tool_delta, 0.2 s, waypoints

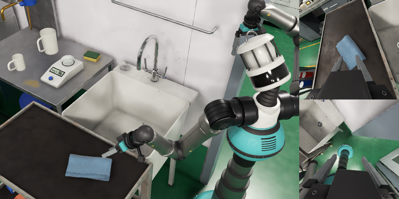R 464 785 1190, 0 100 0, 97 0 24, 80. L -128 1065 804, -66 73 15, 50 29 82, 40. Camera 2072, 3 68 73, 100 -4 0

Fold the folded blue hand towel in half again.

R500500500 L496500494501500501500
